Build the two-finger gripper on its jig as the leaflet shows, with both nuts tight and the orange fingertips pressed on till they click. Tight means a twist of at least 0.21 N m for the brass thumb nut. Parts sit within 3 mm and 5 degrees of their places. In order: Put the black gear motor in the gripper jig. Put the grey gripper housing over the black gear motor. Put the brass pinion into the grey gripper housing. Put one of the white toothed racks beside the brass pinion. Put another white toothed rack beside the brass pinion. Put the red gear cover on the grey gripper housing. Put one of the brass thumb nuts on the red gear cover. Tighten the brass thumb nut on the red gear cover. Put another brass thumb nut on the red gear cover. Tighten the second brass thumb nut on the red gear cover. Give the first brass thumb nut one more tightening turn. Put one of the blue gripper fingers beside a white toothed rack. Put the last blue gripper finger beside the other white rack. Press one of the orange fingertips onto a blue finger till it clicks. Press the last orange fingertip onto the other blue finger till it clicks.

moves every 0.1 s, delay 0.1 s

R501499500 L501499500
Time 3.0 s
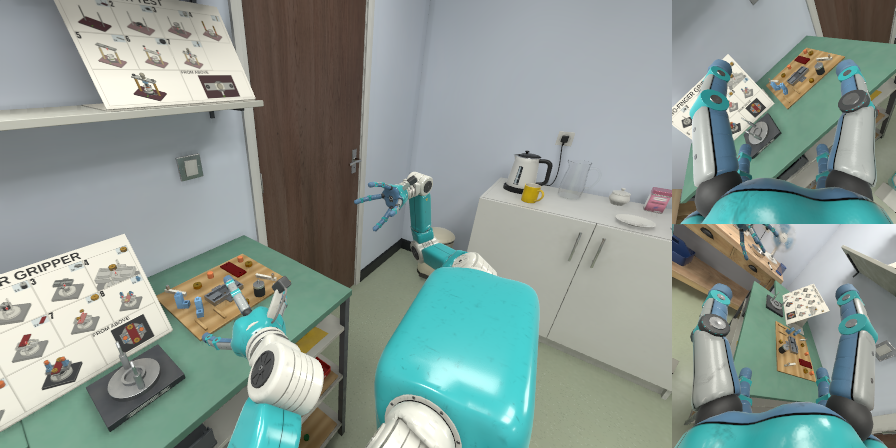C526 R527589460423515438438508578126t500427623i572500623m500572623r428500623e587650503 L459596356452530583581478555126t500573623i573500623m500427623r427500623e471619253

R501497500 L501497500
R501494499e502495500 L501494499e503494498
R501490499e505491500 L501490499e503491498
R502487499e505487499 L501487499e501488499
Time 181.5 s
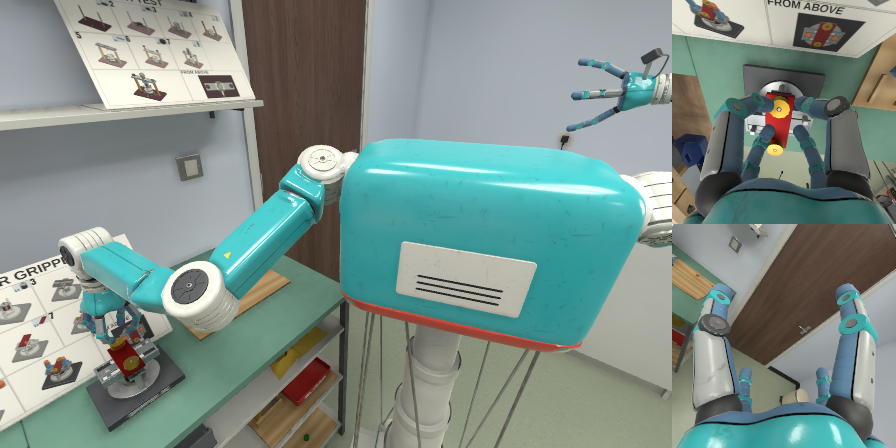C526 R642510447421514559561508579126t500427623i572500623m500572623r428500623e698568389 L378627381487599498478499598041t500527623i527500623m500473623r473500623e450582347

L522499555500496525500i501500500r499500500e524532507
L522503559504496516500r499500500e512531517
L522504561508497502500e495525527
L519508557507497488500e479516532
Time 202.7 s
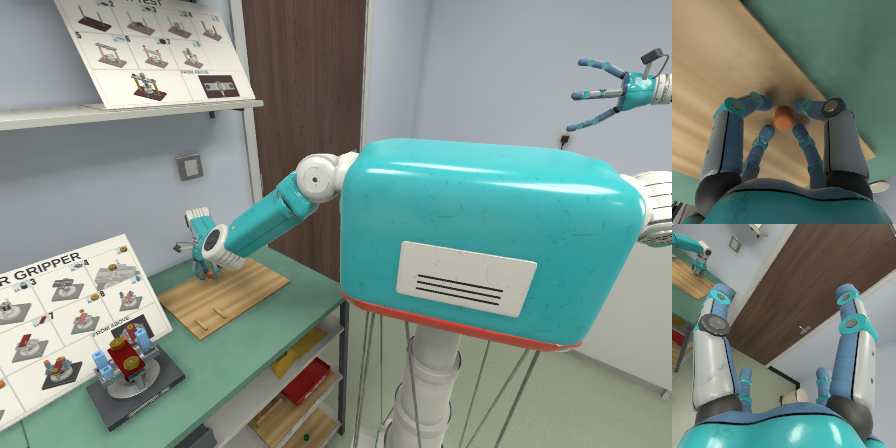C526 R642510447421514559561508579126t500427623i572500623m500572623r428500623e698568389 L389658472500600501422499563032t500521623i524500623m500476623r478500623e432596414

Lt500495500m500504500r505500500
Lt500495500i495500500m500504500r506500500
Lt500495500i495500500m500504500r506500500
Lt500495500i495500500m500504500r506500500
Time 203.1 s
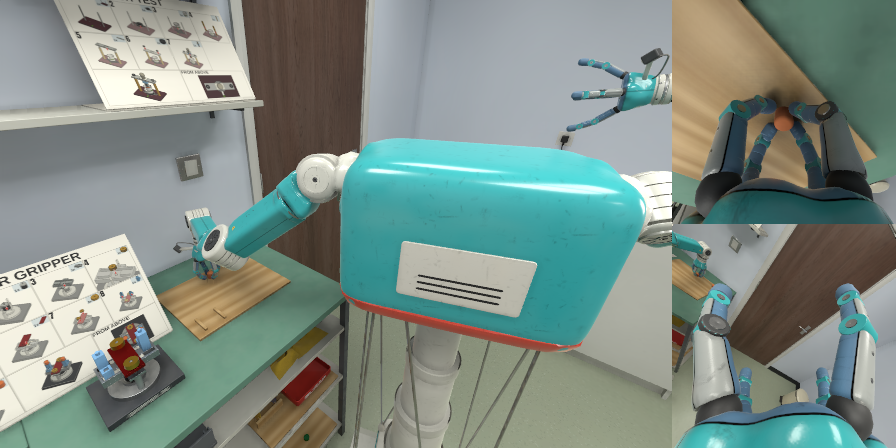C526 R642510447421514559561508579126t500427623i572500623m500572623r428500623e698568389 L389658472499600501422499563021t500515623i519500623m500481623r483500624e432596414

Lt500495500i495500500m500505500r506500499
Lt500499500i499500500m500501500r502500499
Lt500494496i491500495m500509495r510500494
Lt500488492i483500490m500518490r519500489
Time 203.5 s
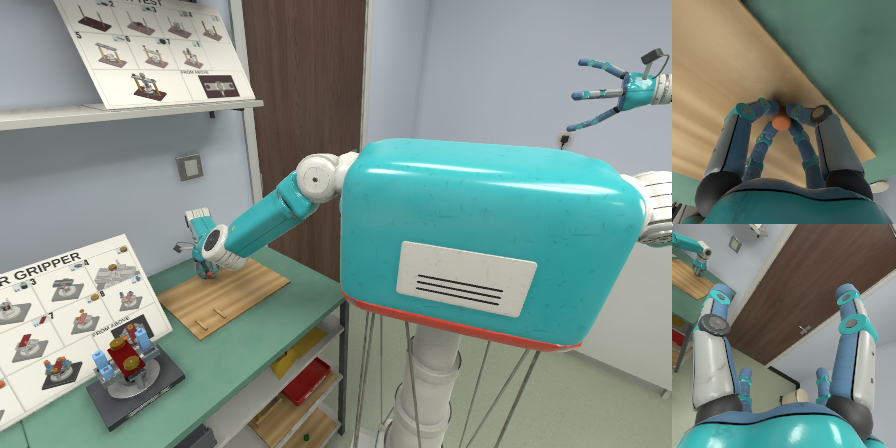C526 R642510447421514559561508579126t500427623i572500623m500572623r428500623e698568389 L389658472499600501422499563018t500513624i517500624m500482624r486500624e432596414

Lt500484490i477500486m500523486r524500485
L500496500i478500487m500522487r522500486
L500483499501500501500t500486492
L500467497502500504500e497498483
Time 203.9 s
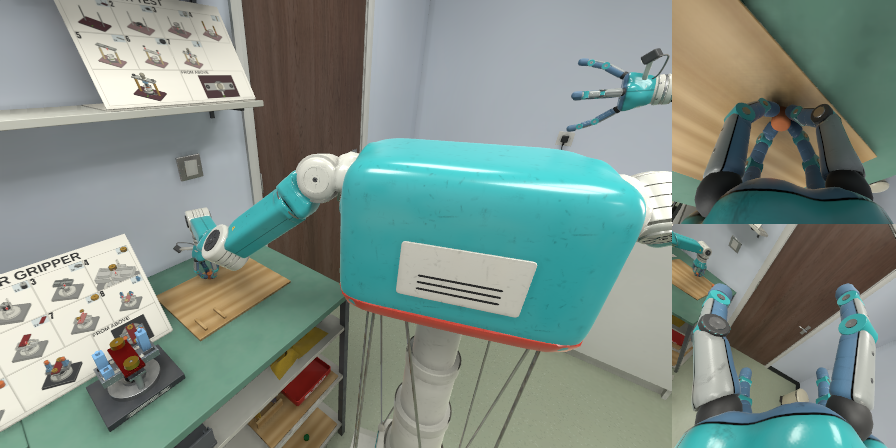C526 R642510447421515559561508579126t500427623i572500623m500572623r428500623e698568389 L389657472499600501422499563015t500511622i516500622m500483622r488500623e431596412

L501454491505500510500r521500487e499500468
L502448482508500515500e501499454
L504452466508500518500e507499442
L504462453506500519500e514499435
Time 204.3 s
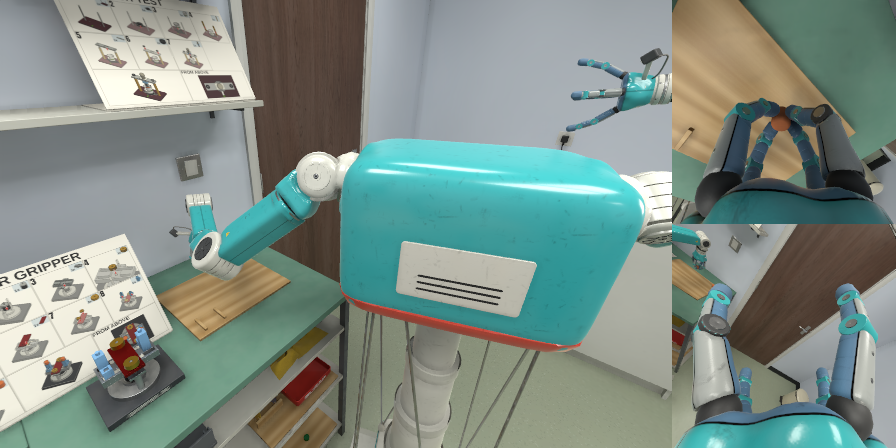C526 R642510447421514559561508579126t500427623i572500623m500572623r428500623e698568389 L389637467482598511424479562015t500511622i516500622m500483622r488500623e431595393

L504473443504499518500e521498434
L504482438500499516500e527495437
L504486437496499511500
L503487437494498504500
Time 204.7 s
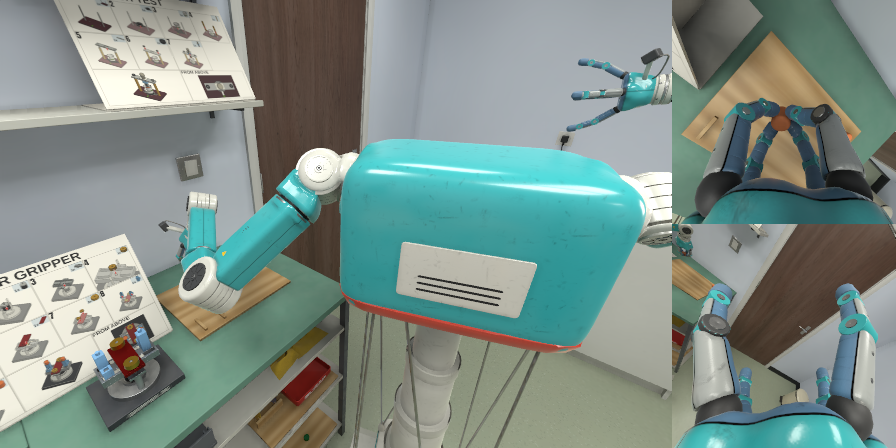C526 R642510447421514559561508579126t500427623i572500623m500572623r428500623e698568389 L389626441457589514432458560015t500511622i516500622m500483622r488500623e441592365

L502487436493498497500
L502486436492499491500e515477465
L502486436492499485500e514485476
L502487438494499481500e510484481
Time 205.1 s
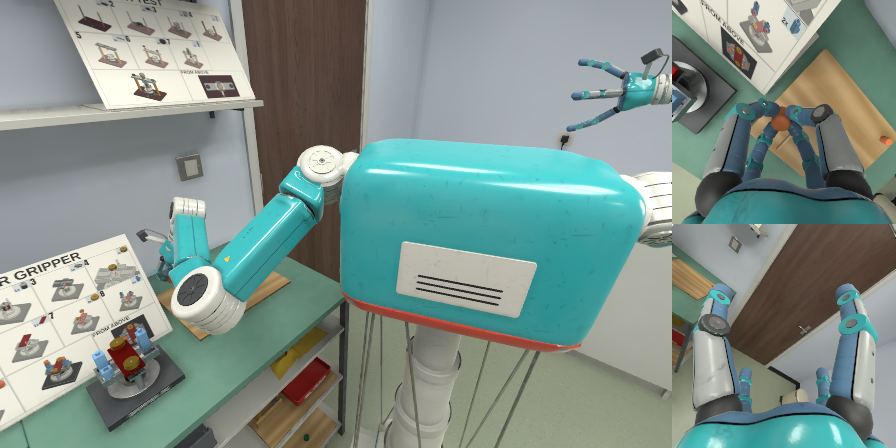C526 R642510447421514559561508579126t500427623i572500623m500572623r428500623e698568389 L389620412463593503428469562015t500511622i516500622m500483622r488500623e447584350

L502488440497499480500e507478481
L501489442500500481500e506477482
L501494450501500484500e506483486
L501501461501500489500
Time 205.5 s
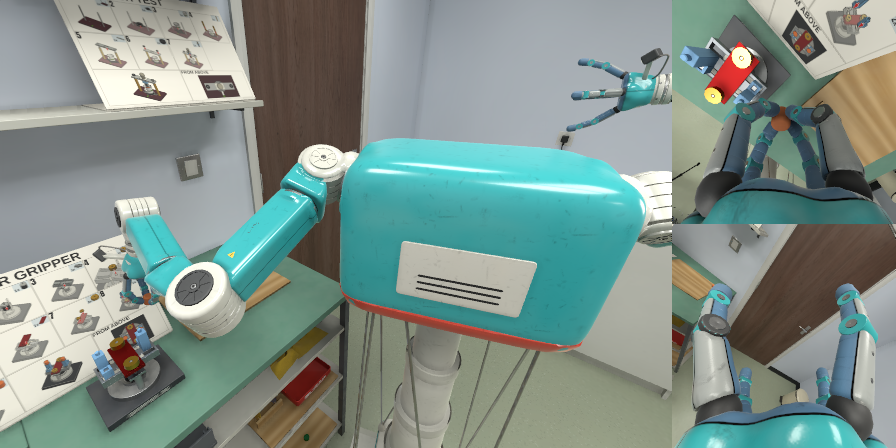C526 R642510447421514559561508579126t500427623i572500623m500572623r428500623e698568389 L389616386491600499423494563015t500511622i516500622m500483622r488500623e450575342

L501509476501500494500
L500513488501500497500
L500510496500500499500
L500505499
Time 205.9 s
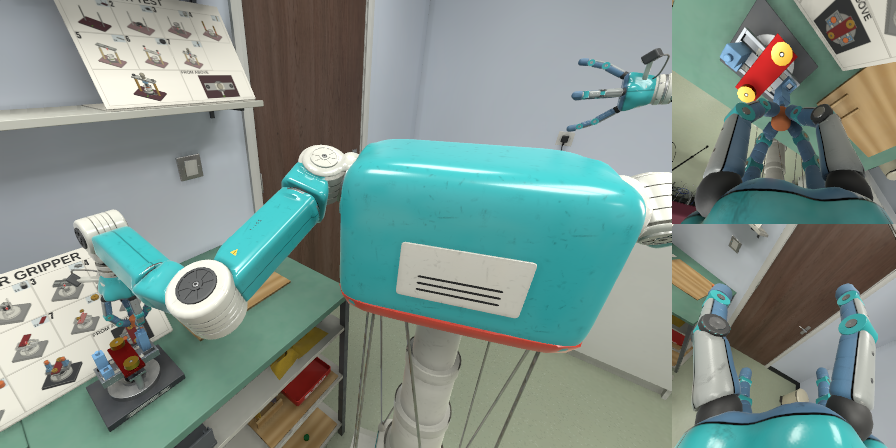C526 R642510447421514559561508579126t500427623i572500623m500572623r428500623e699568389 L390620377500600501423500563015t500511622i516500622m500483622r488500623e452575341

hold
hold
hold
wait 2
L500500500
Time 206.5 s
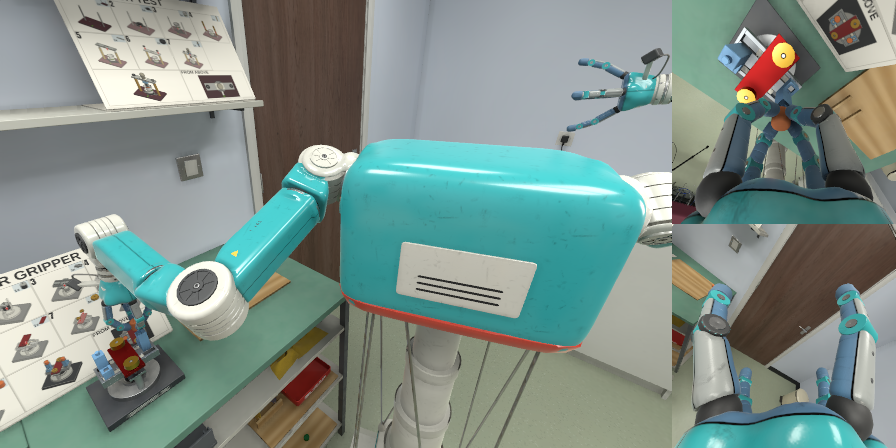C526 R642510447421514559561508579126t500427623i572500623m500572623r428500623e699568389 L390621377500600500422500563015t500511622i516500622m500483622r488500623e452575341

L500501501
L500502502
L500502502
L499502501i478499487m501522487r521499488
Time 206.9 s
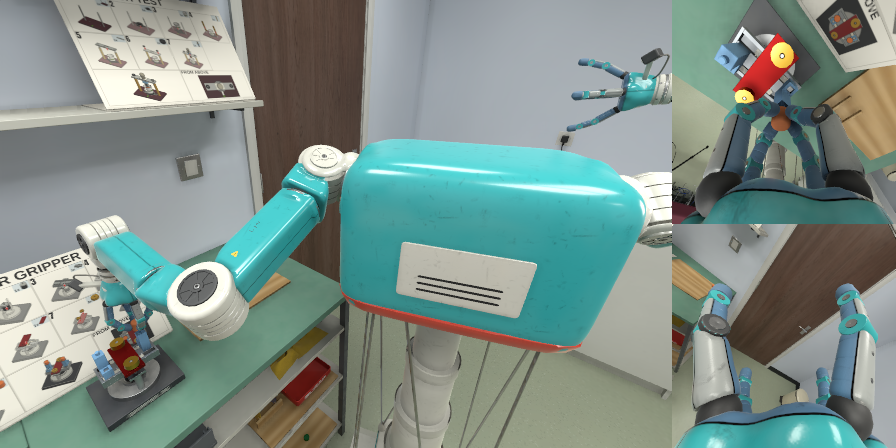C526 R642510447421514559561508579126t500427623i572500623m500572623r428500623e699568389 L390622377500600500422500563015t500511622i516500622m500483622r488500623e452576341

L499503500i478499487m501522487r521499488
L500503500i478499487m501522487r521499488
L500503500i478499486m501522487r521499487
L500503500i478499487m501522487r521499487
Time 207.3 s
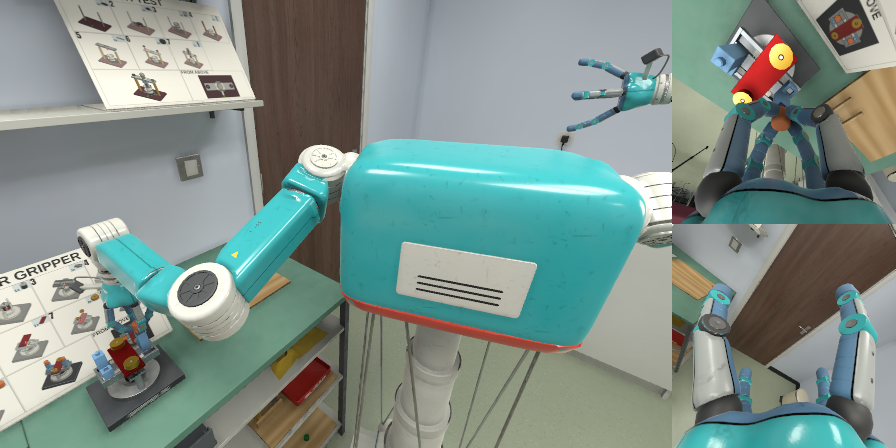C526 R642510447421514559561508579126t500427623i572500623m500572623r428500623e699568389 L389624378500600500422500563015t500511622i515500622m500483622r488500623e452576341

Li478499487m501522487r521499487
Li478499487m501522487r521499487
Li478499487m502522487r521499487
Li478499487m502522487r521499487
Lt500479485i468499476m501532477r531499476
L500503500t500472477i460499463m501540464r539499462
L500504500t500471477i460499462m501540463
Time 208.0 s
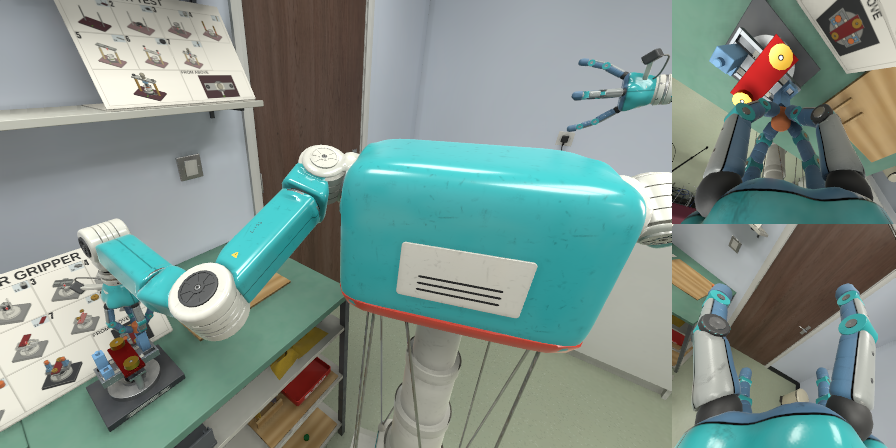C526 R643510447421514559561508579126t500427623i572500623m500572623r428500623e699568389 L389624378500600500422500563014t500510622i515500622m500483622r488500622e452576341

L501506500i460499462m501541462r539499462
L501507500i460499462m501541462r539499463
L500508500t500473478i460499462m501541462r538499463
L500509500
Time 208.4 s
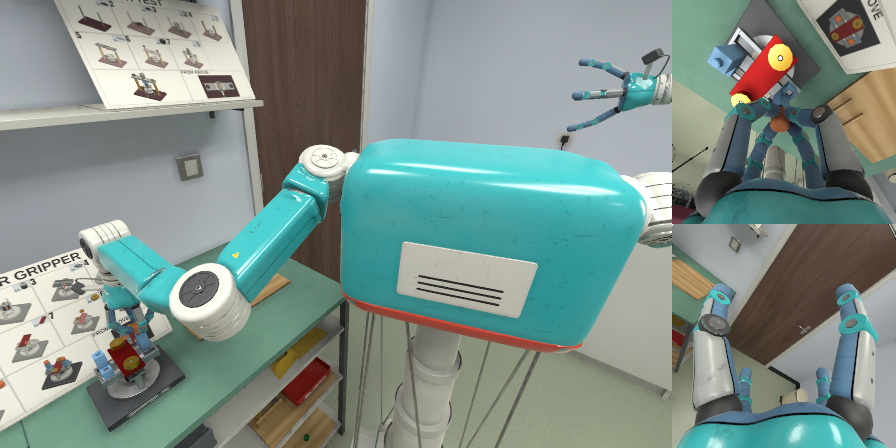C526 R643510447421514559561508579126t500427623i572500623m500572623r428500623e699568389 L389625378499600500422499563013t500510621i515500622m500483622r489500622e452577341

L501510500
L501508499
L501507499i460499462m501541462r538499463
L501506499i460499462m501541462r538499463
L501502500i460499462m501541462r538499463
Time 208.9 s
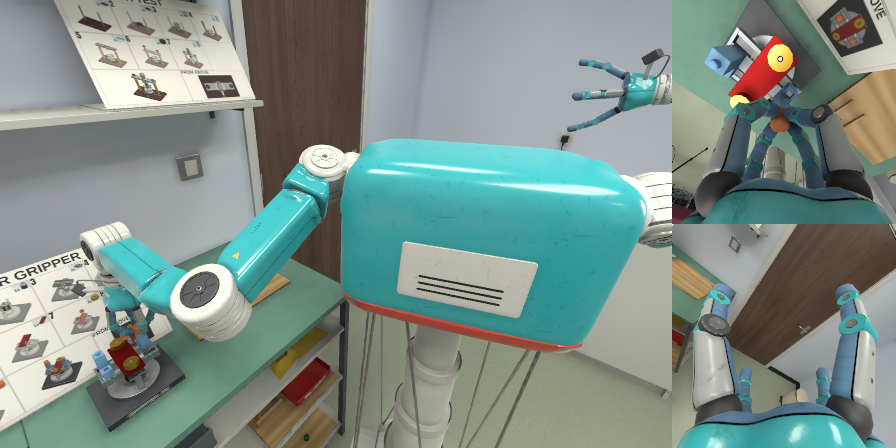C526 R643510447421514559561508579126t500427623i572500623m500572623r428500623e699568389 L389626378499600500423499563013t500510621i515500622m500483622r489500622e452577342

L501500500t501473478i460499462m501541462r538499463
Lt501473478i460499462m501541462r538499463
Lt501473478i460499462m501541462r538499463
L500501500t501473478i460499462m501541462r538498463
Lt501473478i460498462m502541462r538498463
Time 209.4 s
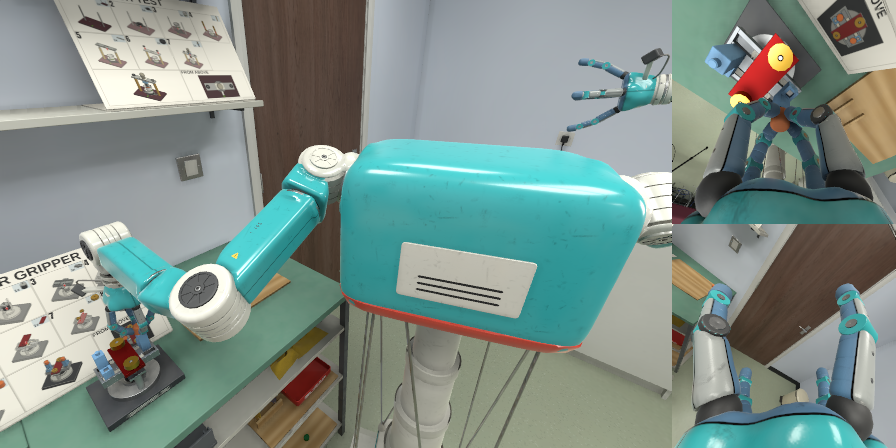C526 R642510447421514559561508579126t500427623i572500623m500572623r428500623e699568389 L390626378500600500422500563013t500510621i515500622m500483622r489500622e452577341

Lt500485491i475499485m501525485r523499485
Lt500499500i499500500m500501500r501500500
Lt500501500i501500500m500499500r499500500
Lt500502499i502500499m500498500r498500499
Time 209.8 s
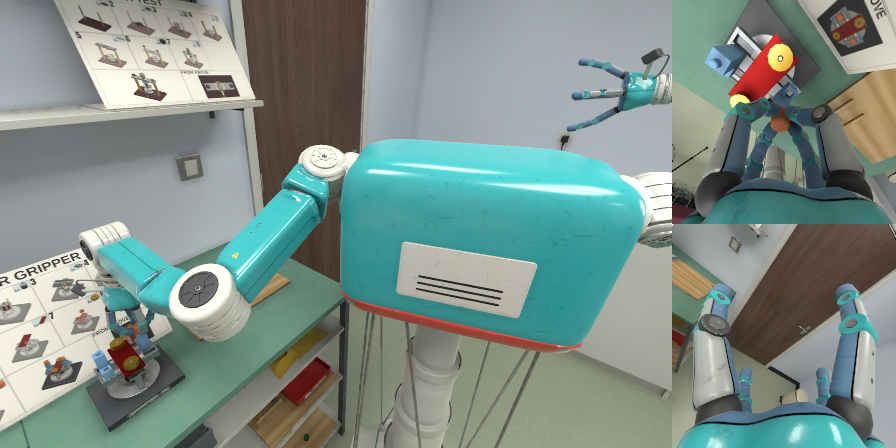C526 R643510447421514559561508579126t500427623i572500623m500572623r428500623e699568389 L389626378500600500422500563016t500512622i517500623m500482623r487500623e452577341

Lt500503499i502500499m500497500r497500499
Lt500509500i507500500m500492500r490500500
L501492501500499500500t500518501i516500501m500485501r482500501
L501477503500499501500t500514501i513500501m500490500r486500501e498495499
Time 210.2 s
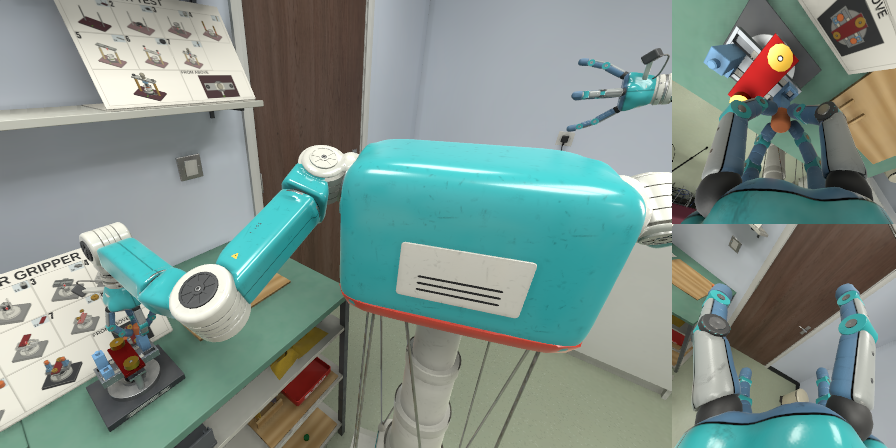C526 R642510447421514559561508579126t500427623i572500623m500572623r428500623e699568389 L390626378500600500422500563028t500518622i521500622m500477623r481500622e452577341

L502473516499498504500t500508501i506500501m500496501
L504481536498497508500
L506492551499496512500m500501500r499500500
L507502558501494516500e495523517
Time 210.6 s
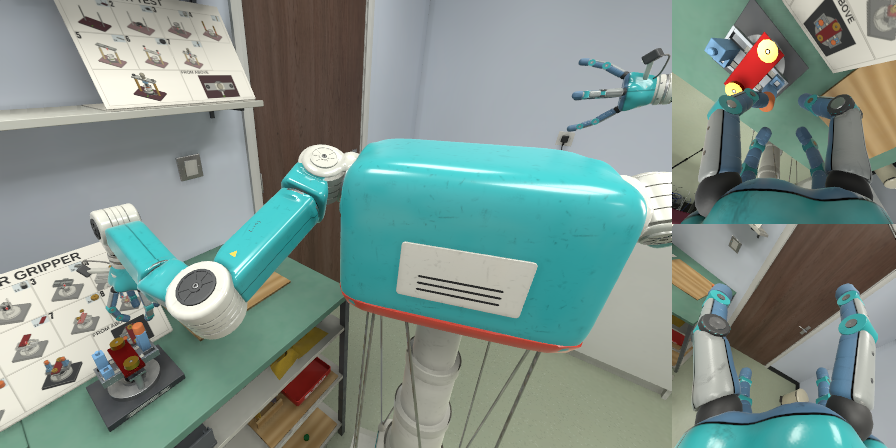C526 R642510447421514559561508579126t500427623i572500623m500572623r428500623e698568389 L391617388491600498420493560047t500530623i531500623m500470624r470500623e450578344

L508508559503494517500e497530522
L508510560506494517500
L507510560509494515500
L508510560511494512500
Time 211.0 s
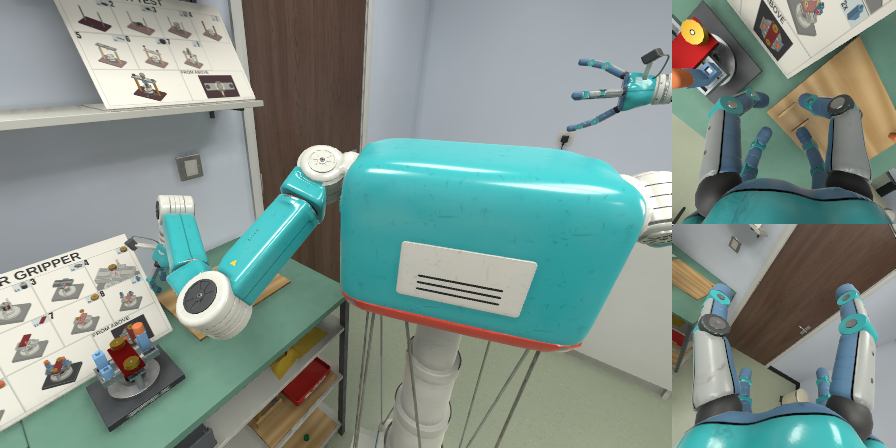C526 R642510447421514559561508579126t500427623i572500623m500572623r428500623e698568389 L395620415466594504420469551046t500530623i530500623m500470623r470500623e449591354

L507510559511494507500
L506509559512494503500e488519535
L506510560511494498500e479506533
L507510560510494494500e475502538
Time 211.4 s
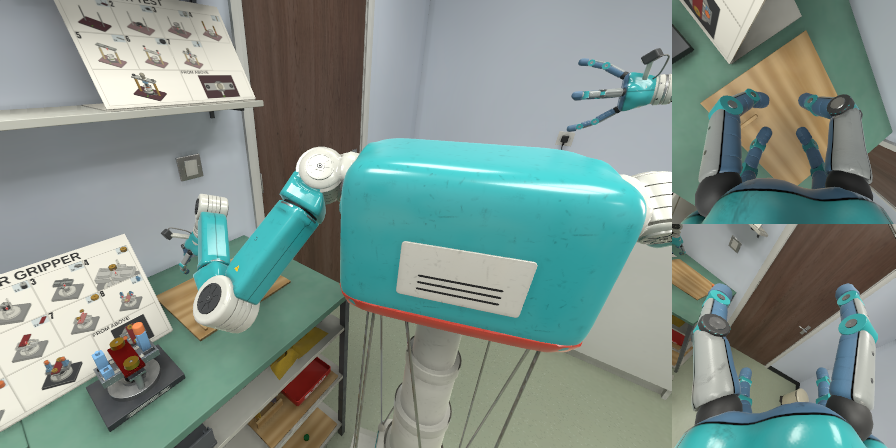C526 R642510447421514559561508579126t500427623i572500623m500572623r428500623e698568389 L399625442458589516418455536046t500530623i530500623m500470623r470500623e444599370

L506509559507494490500e472498544
L506509559503493486500e469491550
L506509560499493484500e471487557
L505509560497494483500e476486564
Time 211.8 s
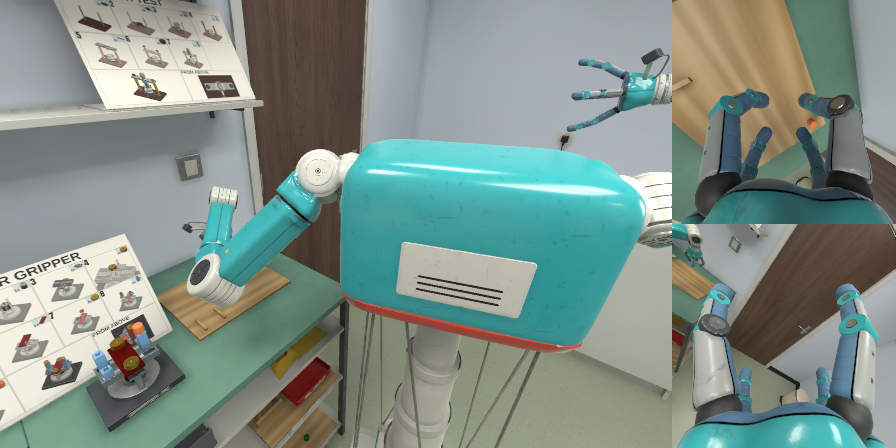C526 R642510447421514559561508579126t500427623i572500623m500572623r428500623e699568389 L403630468472594519408468524046t500530623i530500623m500470623r470500623e432596393

L505512557494494484500e487490568
L504517551492494486500
L503523540493495489500
L502527526494497492500
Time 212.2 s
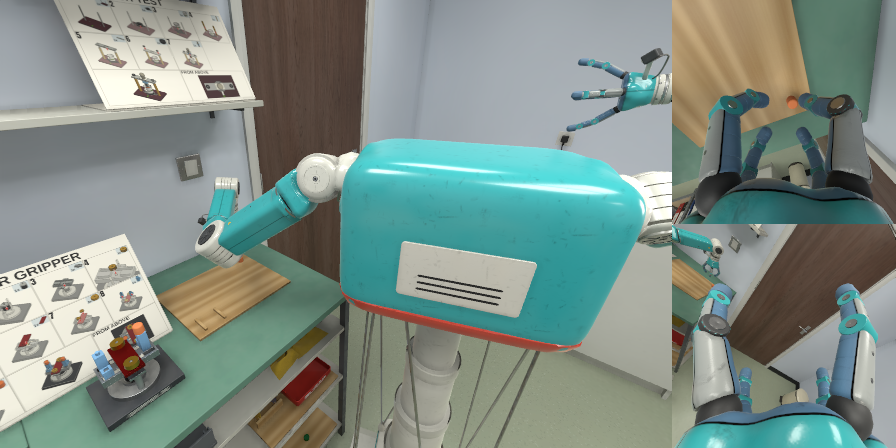C526 R642510447421514559561508579126t500427623i572500623m500572623r428500623e698568389 L407637492493600507402492518046t500530623i530500623m500470623r470500623e431592422

L501526514496498495500
L500521505
L500514500500499499500
hold
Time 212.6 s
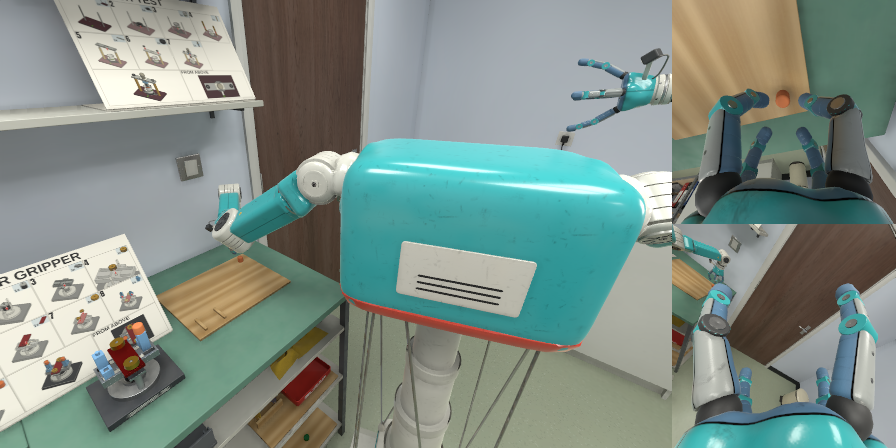C526 R642510447421515559561508579126t500427623i572500623m500572623r428500623e698568389 L408648498500600501401500515046t500530623i530500623m500470623r470500623e434593429

L500500499
hold
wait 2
L500499500
L500501500t500496500i495500500m500504500r504500500
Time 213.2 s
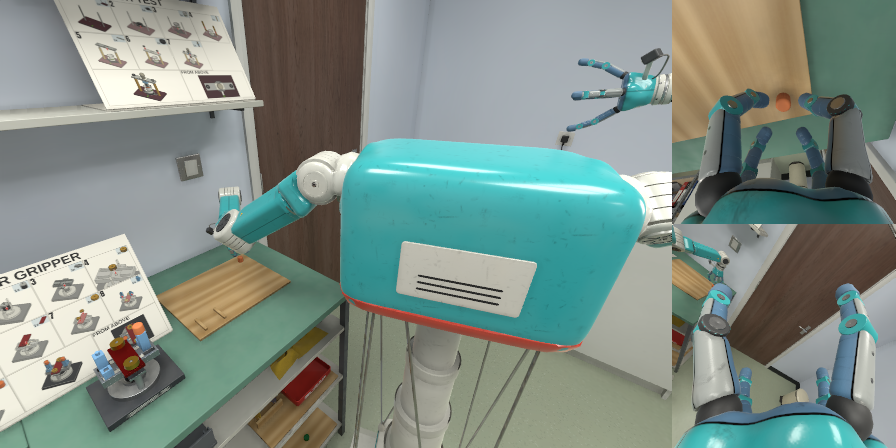C526 R642510447421514559561508579126t500427623i572500623m500572623r428500623e698568389 L408648498500600501401500515046t500530623i530500623m500470623r470500623e434593429

L500508500t500495500m500505500r505500500
L500516499500501500500t500495500i495500500m500505500r505500500
L501520499t500495500i494500500m500505500r505500500
L501519500t500495500i495500500m500505500r505500500
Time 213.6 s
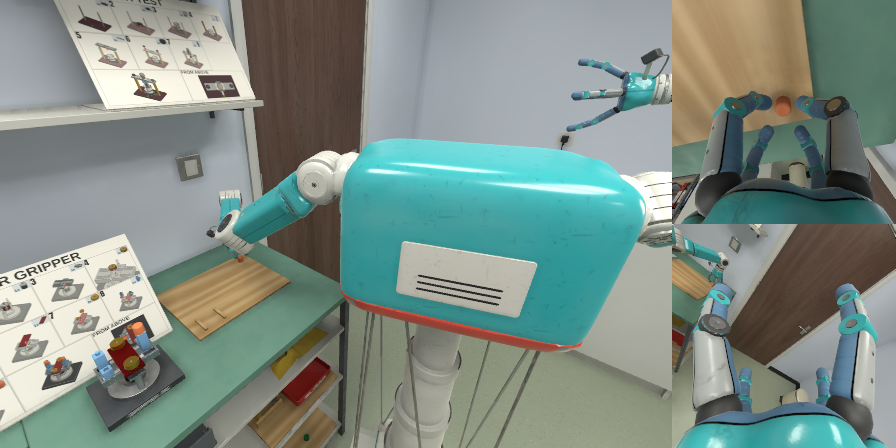C526 R642510447421514559561508579126t500427623i572500623m500572623r428500623e698568389 L408654498500600501401500515036t500525623i525500623m500475623r474500623e435595430

L501511500t500495500i494500500m500505500r505500500
L500502500t500495500i494500500m500505500r505500500
Lt500495500i494500500m500505500r505500500
Lt500495500i494500500m500505500r505500500
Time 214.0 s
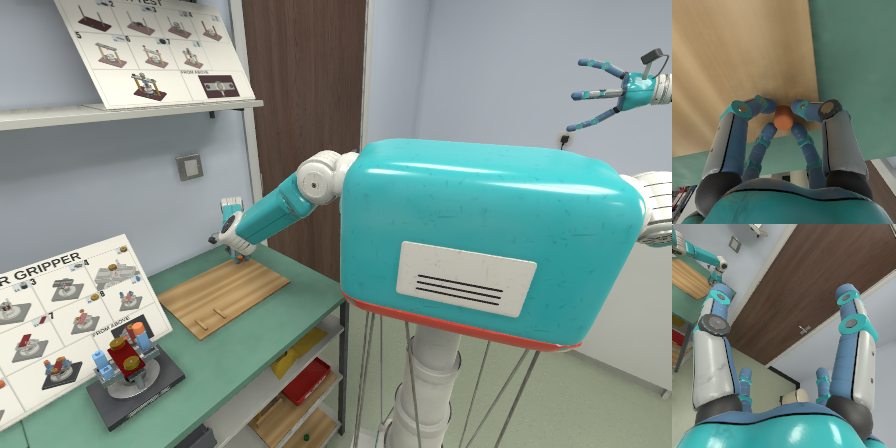C526 R642510447421514559561508579126t500427623i572500623m500572623r428500623e698568389 L408658498500600501401500515025t500518623i519500624m500480623r480500623e436595431

Lt500495500i494500500m500505500r505500500
Lt500495500i494500500m500505500r505500500
Lt500499499i497500498m500502499r502500499
Lt500493496i489500494m500511495r510500495
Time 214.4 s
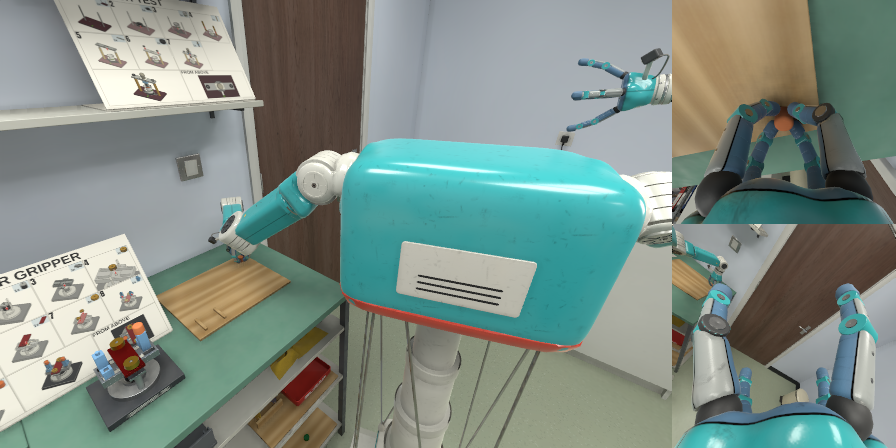C526 R642510447421514559561508579126t500427623i572500623m500572623r428500623e698568389 L408658498500600501401500516018t500515624i515500625m500483624r483500624e436595431

Lt500487492i481500488m500519489r518500489
Lt500484491i476500485m500523486r523500486
Li477500486r522500487
hold
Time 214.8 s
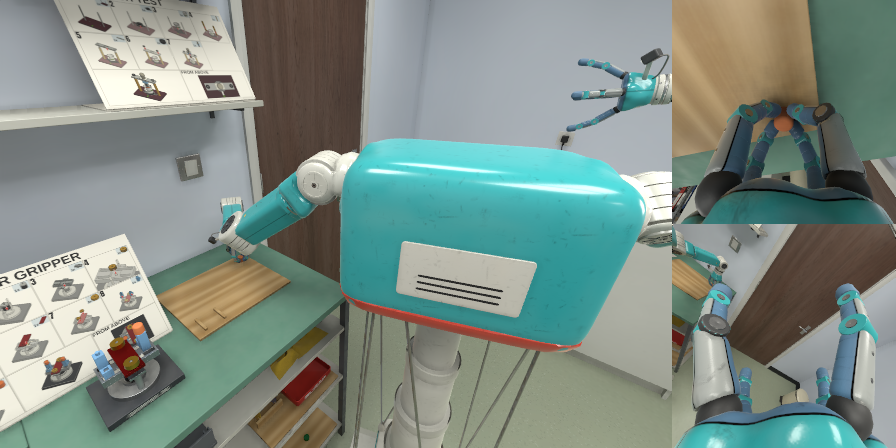C526 R642510447421514559561508579126t500427623i572500623m500572623r428500623e698568389 L408658498500600501401500516015t500514623i513500623m500485623r485500622e436595431

L500497499t500490495i484500492m500515492r515500493
L500484499500499501500e498500495
L499470498502498502500i484500491r515500492e495498489
L499458493505496504500t500489494e490497478
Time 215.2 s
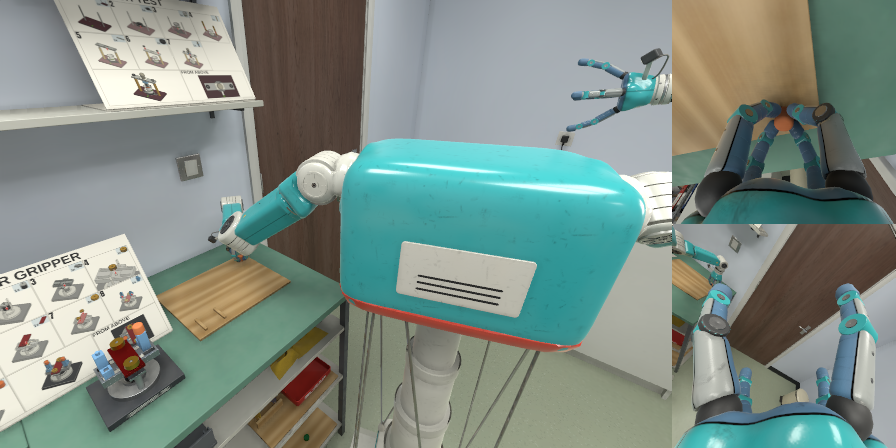C526 R642510447421515559561508579126t500427623i572500623m500572623r428500623e699568389 L408654498499600502401499514015t500514623i514500623m500485623r485500623e435595429

L498451485507493507500e488497467
L496453471508491509500t500488494i482500490m500516491r516500491e490499455
L494461458509490510500t500487493i480500489m500519490r518500490e495502445
L492475448509490511500t500485492i478500487m500521488r520500488e502505438
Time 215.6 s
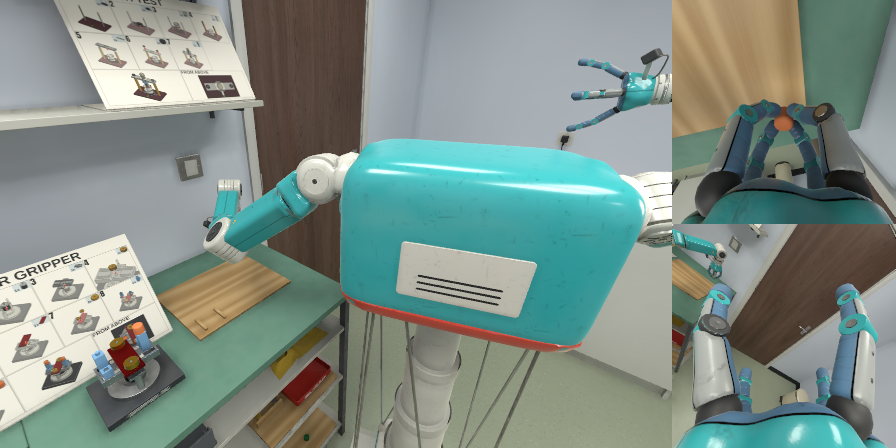C526 R642510447421514559561508579126t500427623i572500623m500572623r428500623e698568389 L406634489487598512401487503015t500514623i514500623m500485623r485500623e430594409

L490486442508489512500t500485491i477500486m500522487r521500487e510506435
L490490441507488511500e516505439
L490491442506487510500r521500488
L490492442504486508500
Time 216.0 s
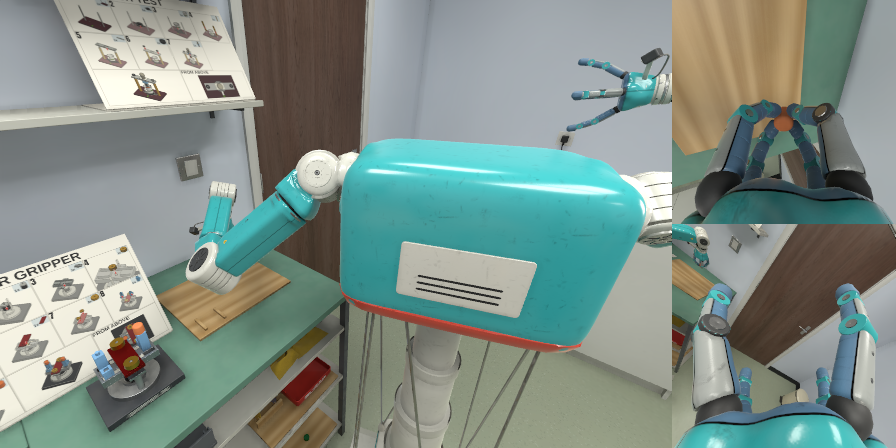C526 R642510447421514559561508579126t500427623i572500623m500572623r428500623e698568389 L401627464468592521406471483015t500513623i513500623m500485623r485500622e435597382

L490492441502486507500t500487493i481500488m500519489r518500490
L489492441500486504500t500490495i484500491m500515492r515500493
L489491442499486501500
L489491442498486499500
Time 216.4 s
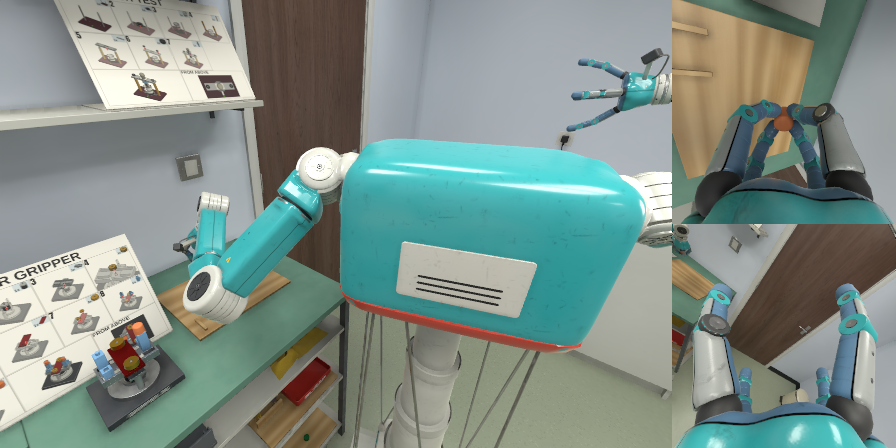C526 R642510447421514559561508579126t500427623i572500623m500572623r428500623e698568389 L394624438456589515415464462015t500514623i513500623m500485623r485500623e444594363

L489491442497486496500t500489494r515500492
L489491442498486493500
L488491441498486490500
L488491441499486488500
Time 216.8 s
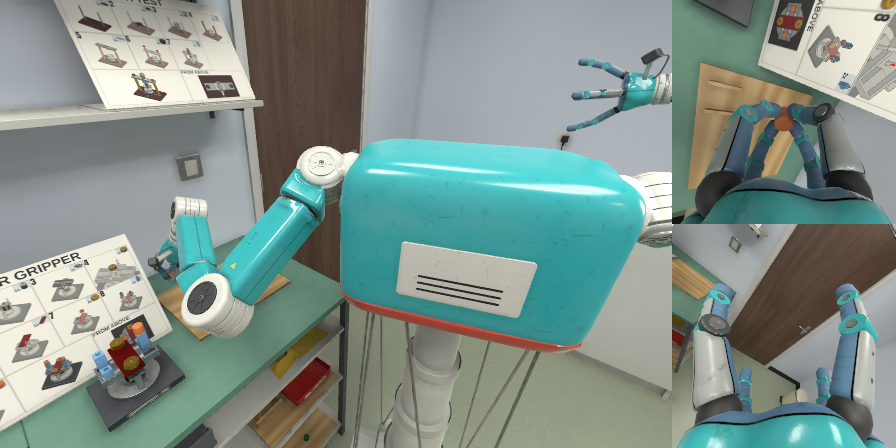C526 R642510447421514559561508579126t500427623i572500623m500572623r428500623e698568389 L389621412461592503422469446015t500514623i513500623m500485623r485500623e449588351

L488491442500487487500
L488491442501489486500
L488491442502490485500
L489492445502490487500
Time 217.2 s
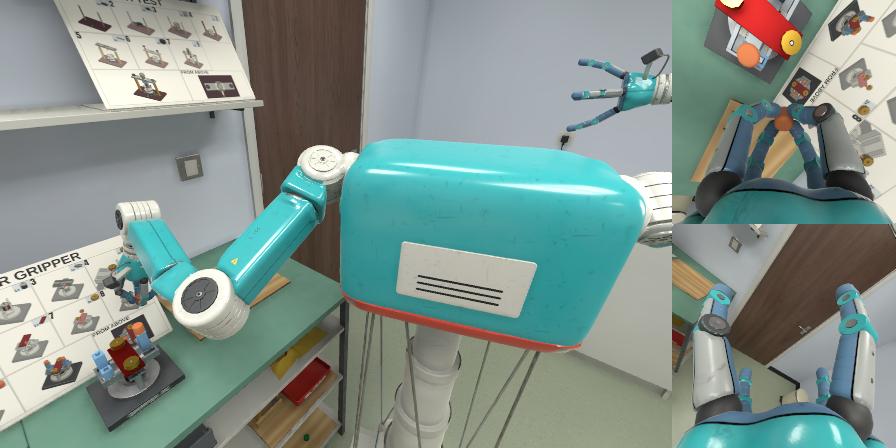C526 R642510447421514559561508579126t500427623i572500623m500572623r428500623e699568389 L383617386482598498428485432015t500514623i513500623m500485623r485500623e449579345

L490494449502492489500
L491499458503494492500
L493505466502495494500e496496501
L496511479501497497500
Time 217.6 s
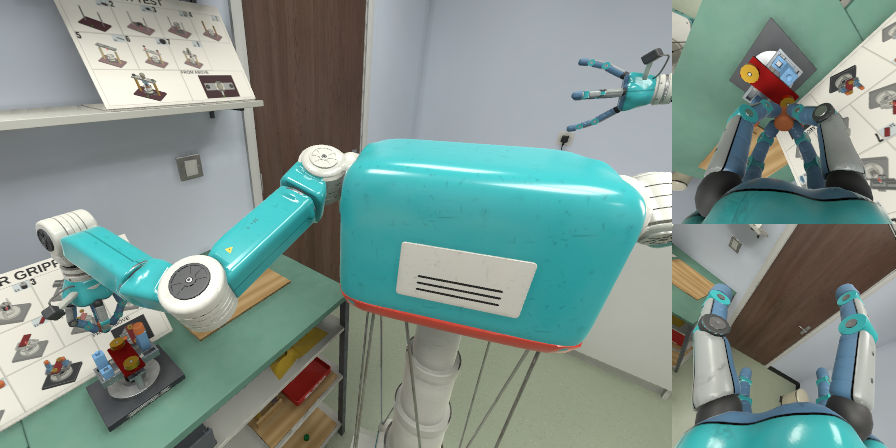C526 R642510447421514559561508579126t500427623i572500623m500572623r428500623e699568389 L378616365498600500435499424015t500514623i513500623m500485623r485500623e447573343

L498514491500499499500
L499510497
L500504499
hold
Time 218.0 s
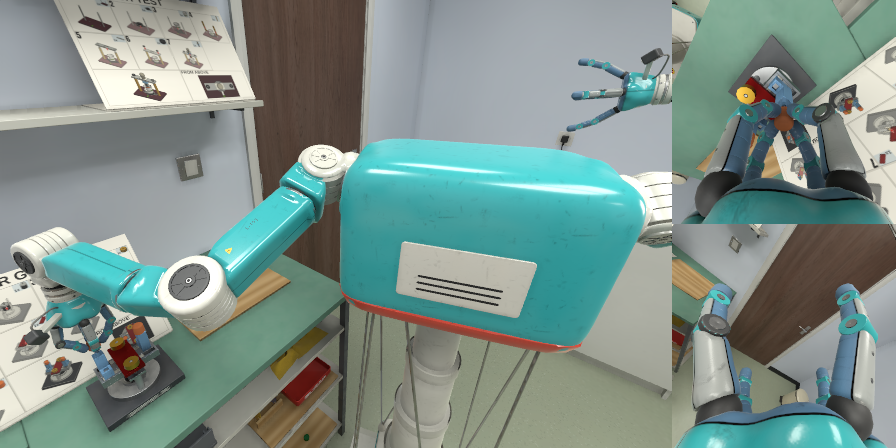C526 R642510447421514559561508579126t500427623i572500623m500572623r428500623e698568389 L377621361500600500437500423015t500514623i513500623m500485623r485500623e447575344

hold
L500499501
hold
hold
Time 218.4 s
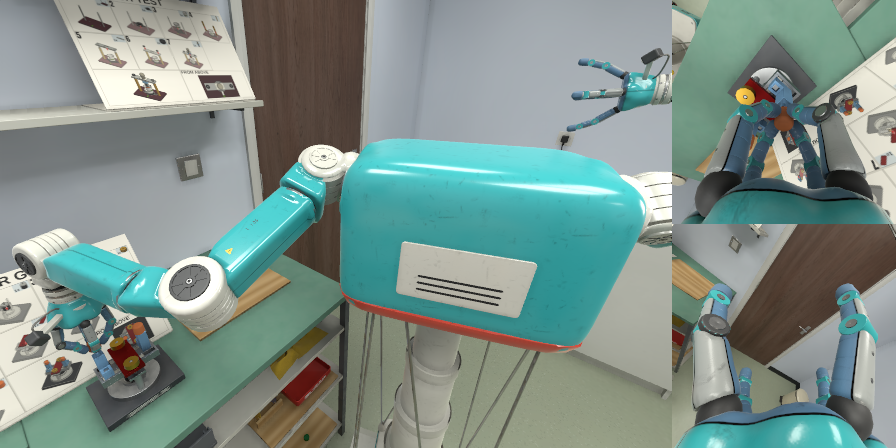C526 R642510447421514559561508579126t500427623i572500623m500572623r428500623e698568389 L377622362499600500437500423015t500514623i513500623m500485623r485500623e447575344

hold
L500500499
L500501499
L500502499500500499500
L500502499
L500502500
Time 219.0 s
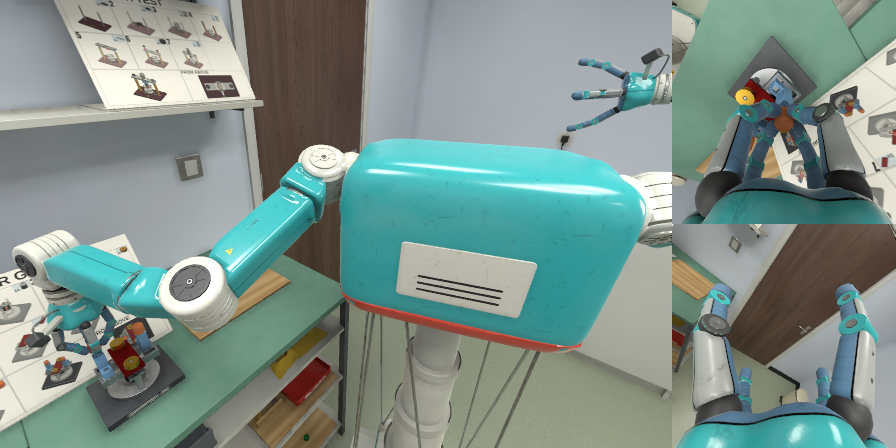C526 R642510447421514559561508579126t500427623i572500623m500572623r428500623e698568389 L377623361500600500437500423015t500514623i513500623m500485623r485500623e447575344

L500503500
L500503500
L500503500
L500503500t500488494i483501491m500517491r516501491
